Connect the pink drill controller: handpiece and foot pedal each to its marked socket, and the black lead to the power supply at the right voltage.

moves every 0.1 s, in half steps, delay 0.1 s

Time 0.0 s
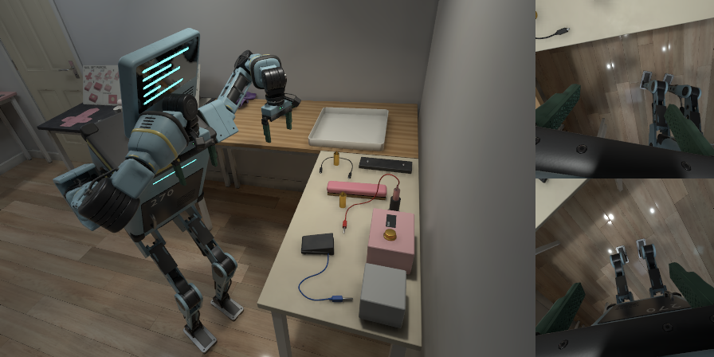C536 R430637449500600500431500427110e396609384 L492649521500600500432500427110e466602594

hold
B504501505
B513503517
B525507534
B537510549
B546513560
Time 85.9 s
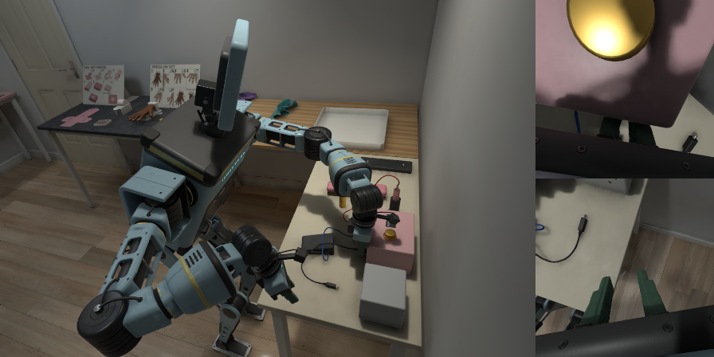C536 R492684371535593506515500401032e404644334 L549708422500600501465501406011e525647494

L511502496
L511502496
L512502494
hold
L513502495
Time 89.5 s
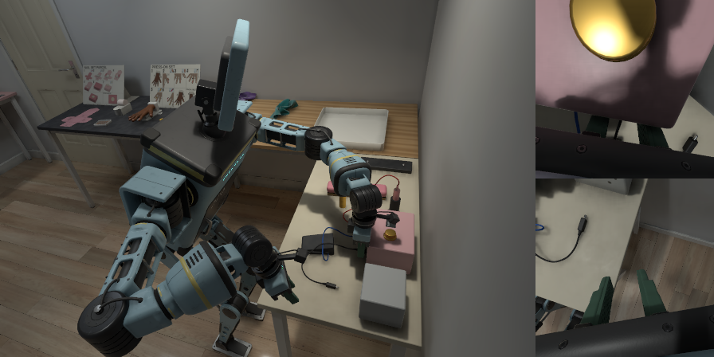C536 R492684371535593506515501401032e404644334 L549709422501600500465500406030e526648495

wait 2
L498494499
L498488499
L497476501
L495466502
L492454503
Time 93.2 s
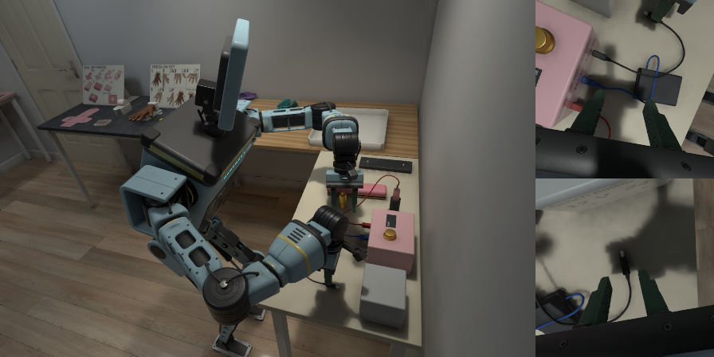C536 R520704397499600501461500408035e457654352 L538681441494594466402500518050e536641535

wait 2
R500502500
R500508500500502500500
R501512498
R501512498
R498512499500502500500
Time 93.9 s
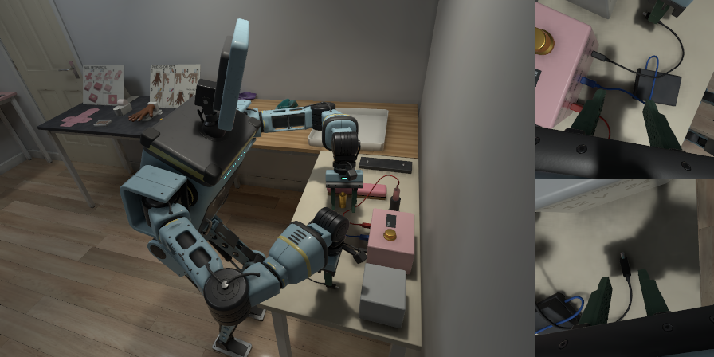C536 R520706397499600501460500408035e457655352 L538681441494594466402500518050e536641535

R498512499
R500512500
R500512500
R500512500500502500500
R500512500
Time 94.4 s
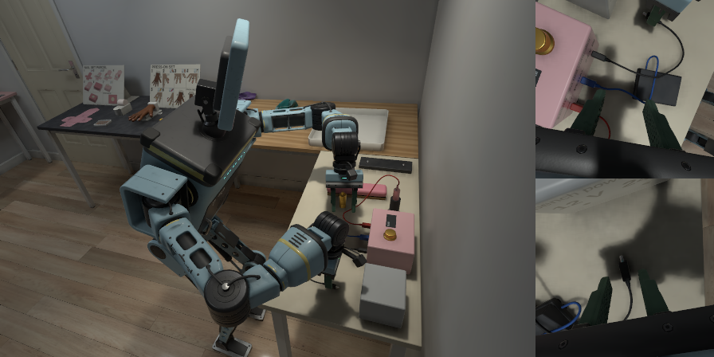C536 R520709397499600501459500409035e457656352 L538681441494594466402500518050e536641535

R500512500e501498498
R500510500
R501508498
R500510500
R500512500
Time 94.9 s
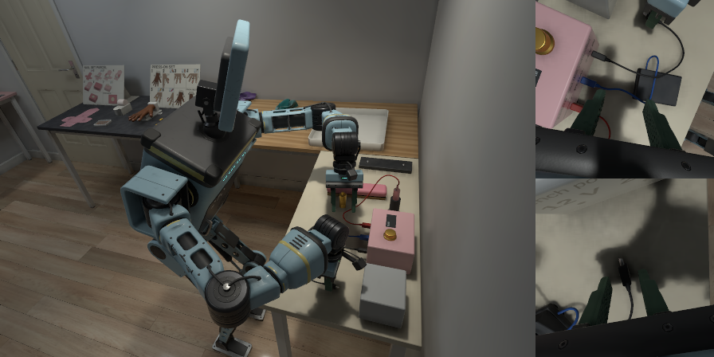C536 R520712397499600501459500409035e457657352 L538681441494594466402500518050e536642535

R500512500
R500510500
hold
R500502500
R500502500
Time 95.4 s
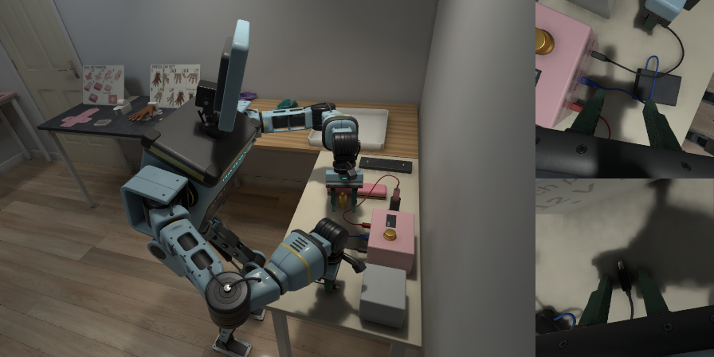C536 R520715397499600501459500409035e457658352 L538680441494594466402500518050e536642535

R498504499
hold
R500502500
R500502500
R500504500
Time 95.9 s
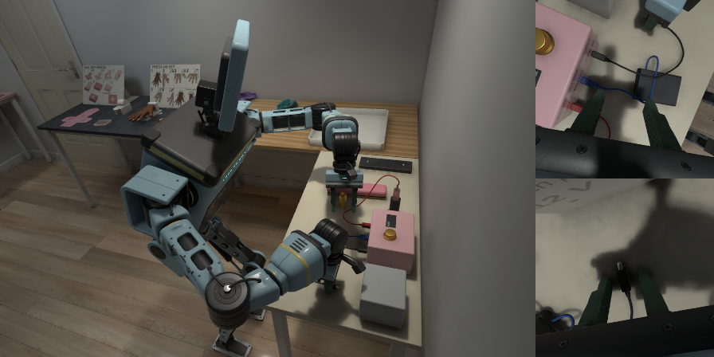C536 R520715397499600501459500409035e457658352 L538681441494594466402500518050e536642535

hold
R502502501
R502502501
R500500500
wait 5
R500500500500500500485
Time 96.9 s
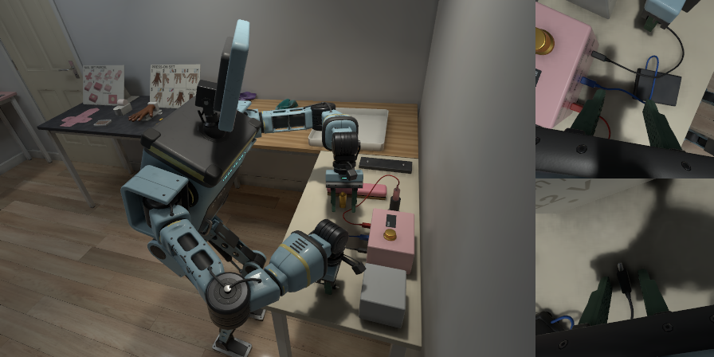C536 R520716397499600501459500409035e457658352 L538681441494594466402500518050e536642535

hold
hold
hold
R500500500500500500480
hold
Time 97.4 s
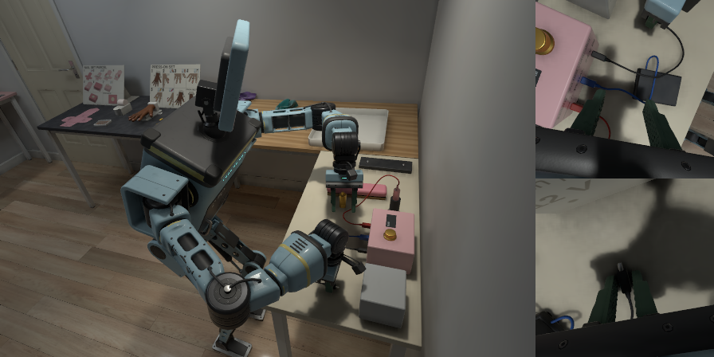C536 R520716397499600501459500409020e457658352 L538681441494594466402500518050e536642535

hold
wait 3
R502496501
R503490499
R502484496
R503480495
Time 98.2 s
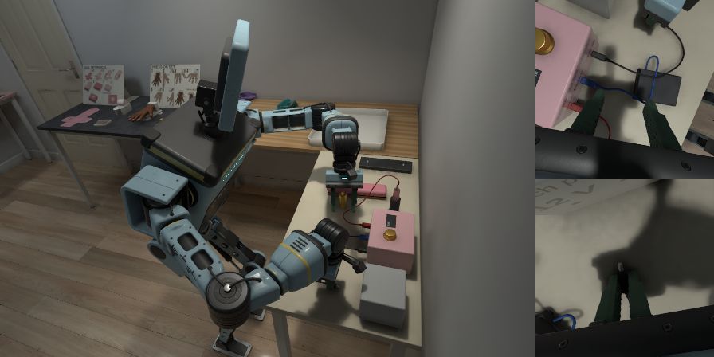C536 R521714397499600501459500409011e457658352 L538681441494594466402500518050e536642535

R504478491500498500500
R506480487
R509486482500498500500
R508490477500498500500
R508492473500496500500
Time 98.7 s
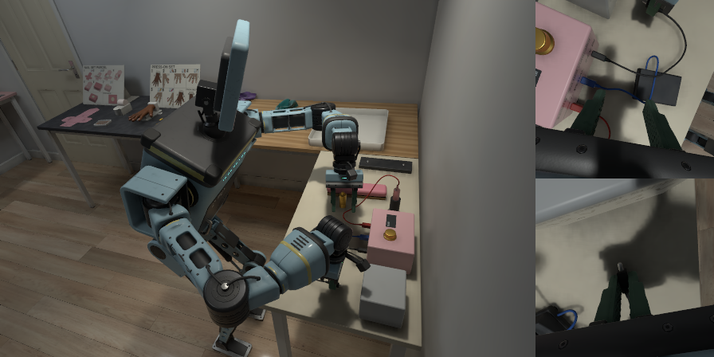C536 R522710393499600501460500408011e457656352 L538681441494594466402500518050e536642535

R512494470
R515496469500498500500
R516496470500498500500
R520498472498496499500
R521500475
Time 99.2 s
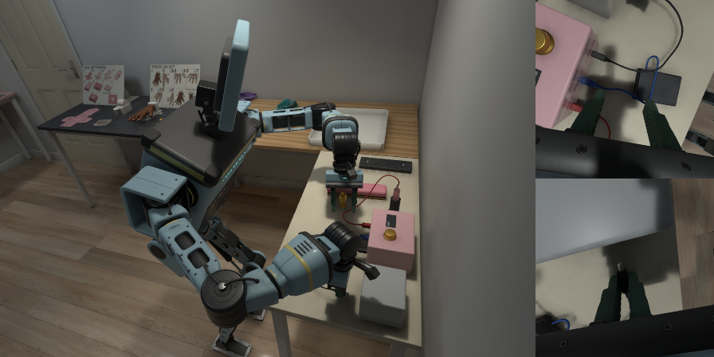C536 R526708385499600501462501407011e456654351 L538681441494594466402500518050e536642535

R518502480
R517502484500498500500
R514500489
R509500495
R504500500
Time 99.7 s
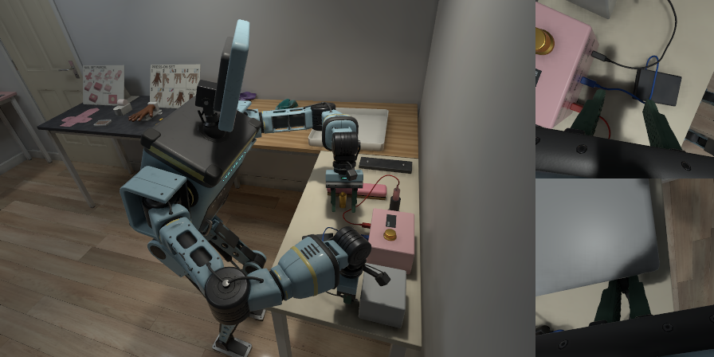C536 R530709381499600500464500407011e458654352 L538681441494594466402500518050e536642535

hold
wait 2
R501500498
hold
R503500499
R504500500
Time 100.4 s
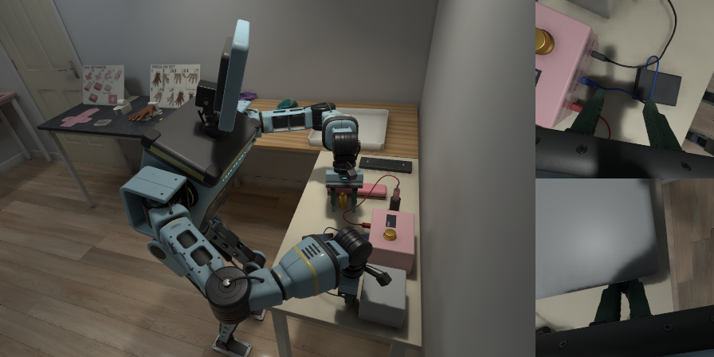C536 R530709381499600500464500407011e458654353 L538681441494594466402500518050e536642535

R505500498
hold
R503498499
R503498499
R504500497
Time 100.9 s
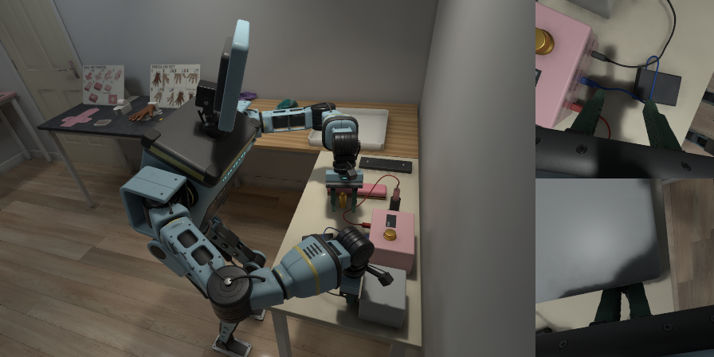C536 R532708380499600500464500407011e459654353 L538680441494594466402500518050e536642535

R504500497
R504500497
R504500497
hold
hold
hold
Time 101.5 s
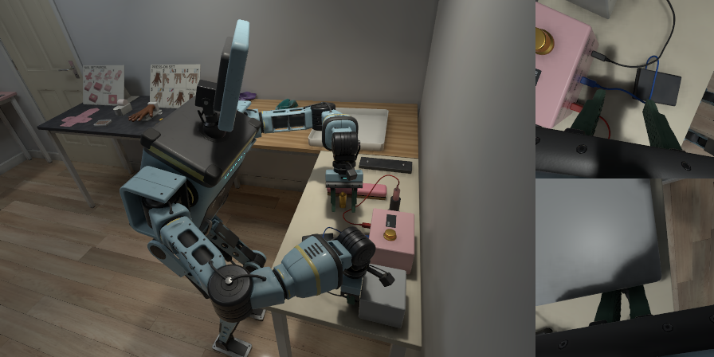C536 R532708380499600501464500407011e460654353 L538680441494594466402500518050e536642535

R504500497
R506500496
hold
R506502496
R508502497
R508500497
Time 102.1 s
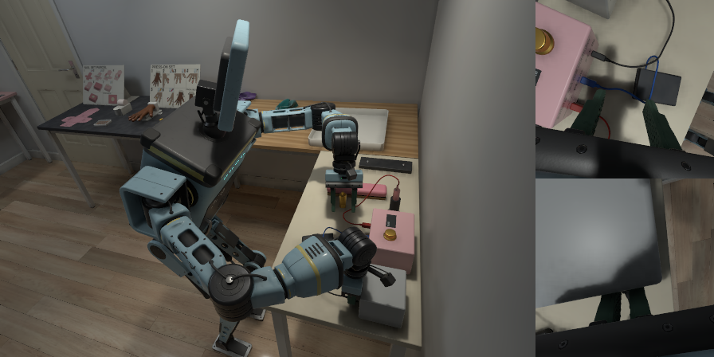C536 R532708380499600501464500407011e460654354 L537680441494594466402500518050e536642535

R509500495
hold
R509500495
R512500494
hold
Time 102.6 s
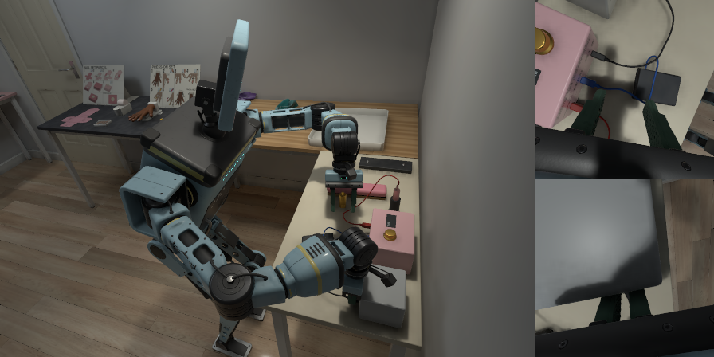C536 R533708380498600501464500407011e461654354 L537680441494594466402500518050e536642535

R511500496
R511500496
hold
R509500495
R511500496
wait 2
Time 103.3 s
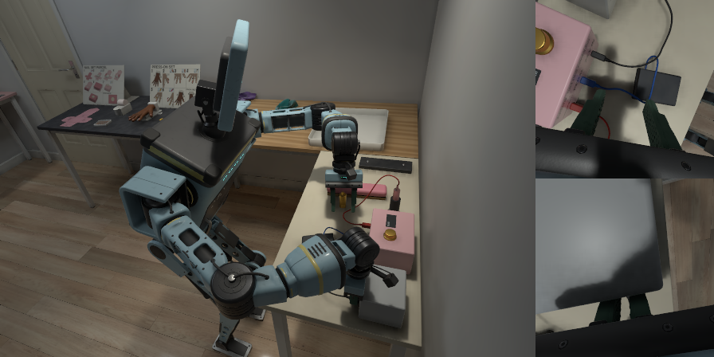C536 R534708380498600501464500407011e461654355 L537680441494594466402500518050e536642535

R508500497
R505502498
R503502499
R500502500
hold
R499502502
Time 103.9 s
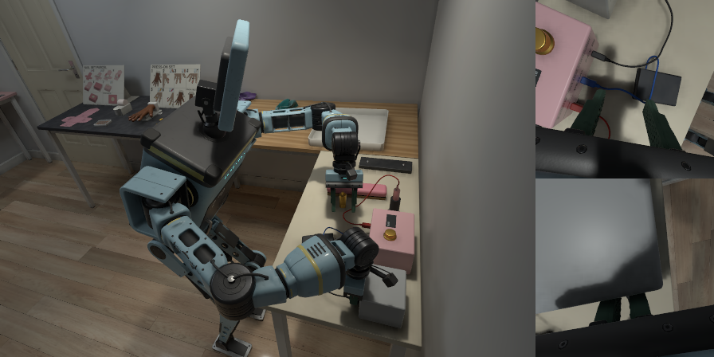C536 R534708380499600500464500407011e461654354 L538680441494594466402500518050e536642535

hold
R497502501
hold
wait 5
R498502499502500501515
R498502499502500501511
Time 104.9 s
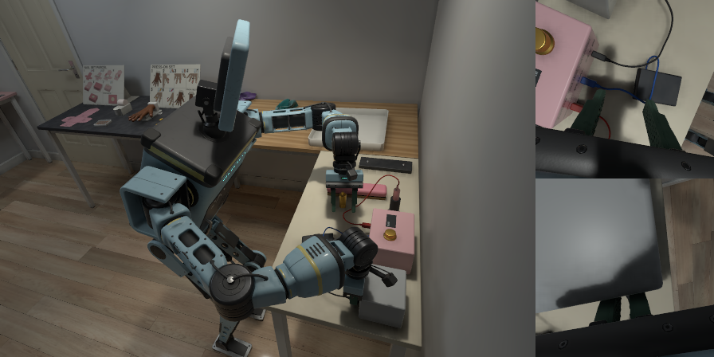C536 R534708380500600500464500407012e460654354 L538681441494594466402500518050e536642535

hold
hold
R502500501500500500510
hold
R500500500
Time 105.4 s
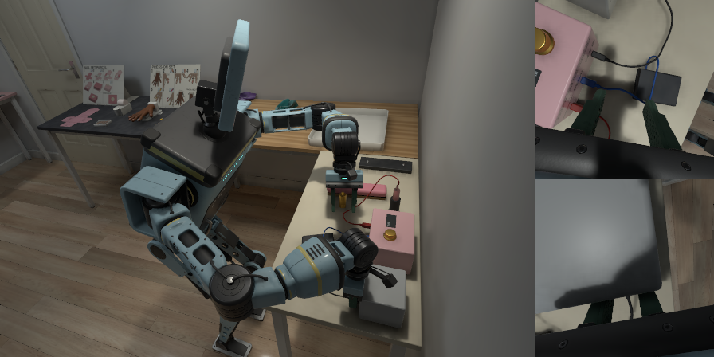C536 R534709380500600501464501407032e460654354 L538681441494594466402500518050e536642535

hold
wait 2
R500494500 L498498504500498500500
R500486500 L498496510500496500503
R497474501 L496494518502492501500
R495466502 L494492526502488501503
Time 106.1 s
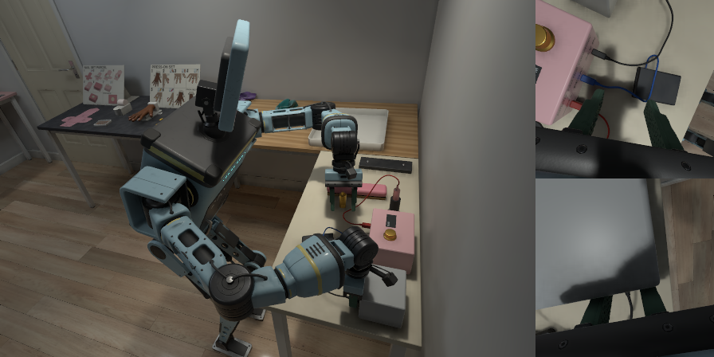C536 R534707380500600501464501407032e460653354 L537680441494594466401500516053e536641536

R492456503 L493488534502484501500
R488448506 L492484540503480499503
R483446508497500496500 L491480542503478499500
R479448512496498494500 L490480544504478502503
R473450516498496495500 L489482546504480502500
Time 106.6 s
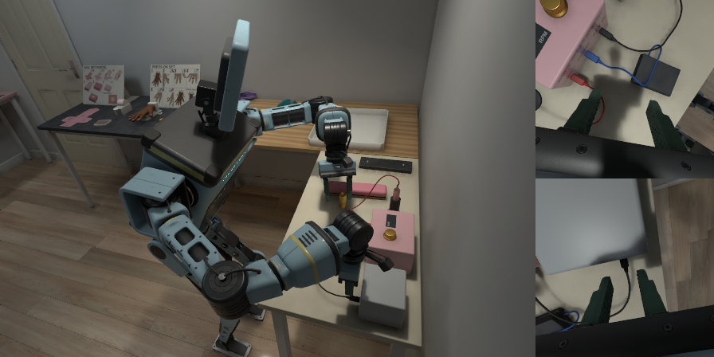C536 R530694381502600500464500407032e459648352 L535676452501594467400500498062e536639544

R468450520498496495508 L489482546504480502503
R465456523497498492500 L490482544502478501500
R465464523497498492508 L492482545502478501503e490480540
R462468524499496493500 L492482545504478502500
R460470523499496493508 L490480544504480502503
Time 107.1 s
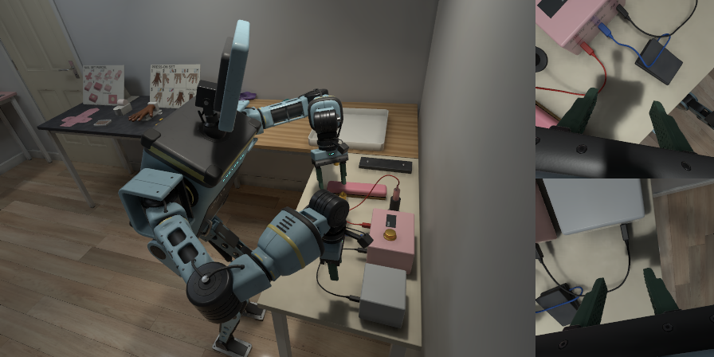C536 R521682387509600497467500406048e453644348 L533671464506595470402499478068e533635555

R458472524499496493500e477482487 L489480546504480500500
R458474524496496494508 L491482547504478500503
R456478523496496494500 L492482545502478501500
R456484523499498493508 L491484542502480501503
R458486522499498493500 L492484536504482502500
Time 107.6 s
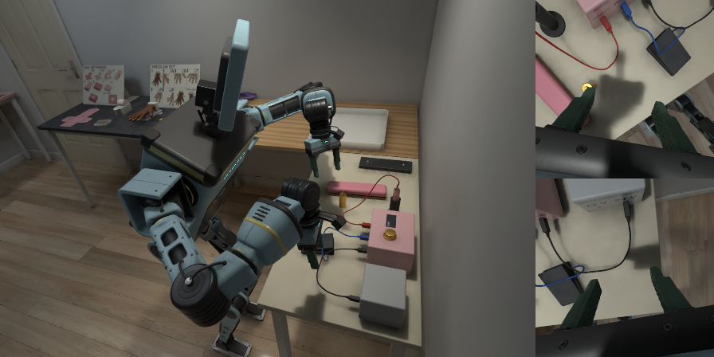C536 R510675393516599495471500404071e447640344 L530666477511596474409500459077e530631564

R465490519500498496508 L493488530504486502503
R476494513499498497500 L497492521502492501500
R489496510 L498496513500494500500
R495498506 L499498506
hold
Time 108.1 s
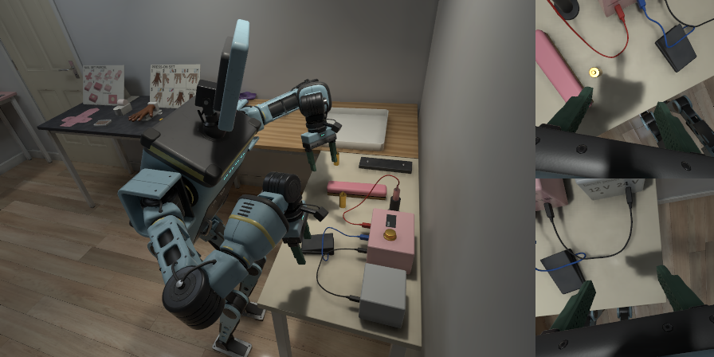C536 R503673398520598495472500404080e444639343 L529664483513596477413500450080e528630569

hold
hold
hold
hold
hold
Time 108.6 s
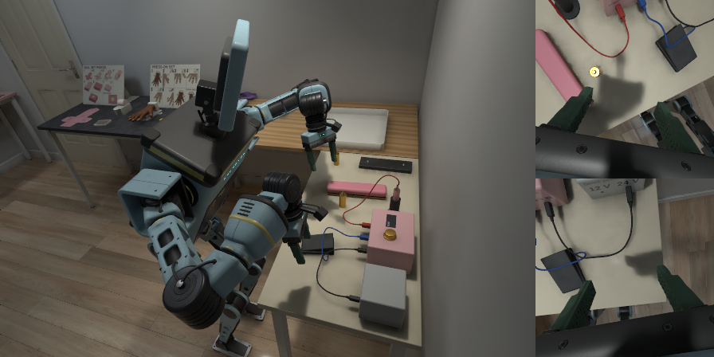C536 R503673398520598495472500404080e444639343 L529663483513596477413500450080e528630570

hold
hold
hold
hold
hold
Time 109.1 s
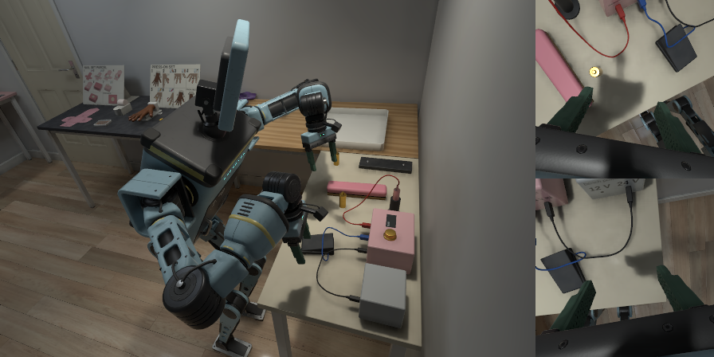C536 R503673398520598495472500404080e444639343 L529663483513596477413500450080e528630570

done
